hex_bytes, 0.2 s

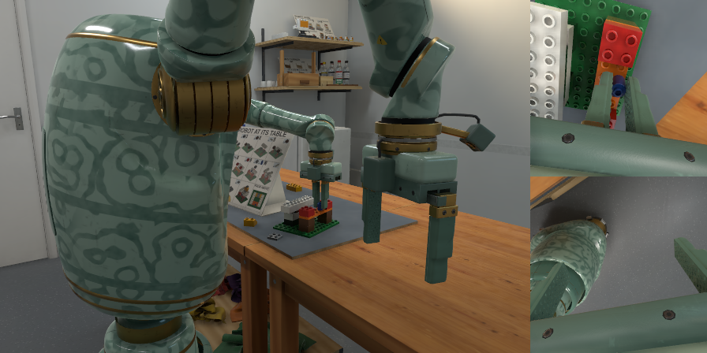R 158 181 437, 0 100 0, 30 0 -95, 110. L 155 303 1085, 2 100 0, 77 -1 -64, 14. Base. Camera 386, 0 20 98, 100 1 0

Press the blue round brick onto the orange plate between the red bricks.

8008008008008008000007FD7FC807800800800EF9800800800
